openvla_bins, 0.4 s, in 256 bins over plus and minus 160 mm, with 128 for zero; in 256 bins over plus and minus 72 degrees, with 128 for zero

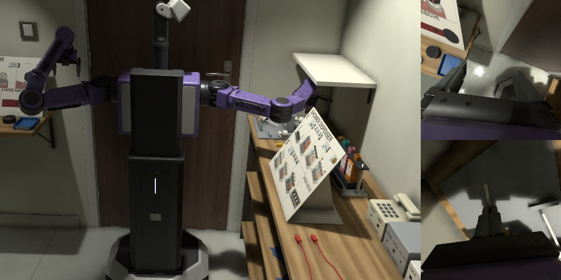R 495 -101 2142, 11 75 65, -24 65 -72, 4. L -667 -315 2005, -20 64 74, 97 2 25, 94. Base. Camera 828, 5 -91 -41

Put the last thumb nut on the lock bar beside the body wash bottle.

144 135 122 112 119 122 0 128 128 128 128 128 128 255 128 128 128
